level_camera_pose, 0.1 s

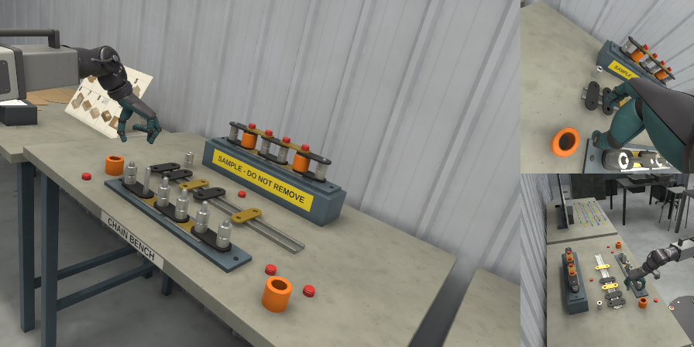R -287 344 1019, 0 100 -1, 85 1 52, 59, tips 15 11 122, 24 84 123, 6 84 123, -8 31 78, -18 32 71. Base. Camera 1311, 7 35 94, 98 -21 0
R428586505500600499585501552059t500500500i500500500m500500500r500500500l500500500 B500500500

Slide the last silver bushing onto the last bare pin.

R438589516500600500590500544059i500501500m500501500l500501500
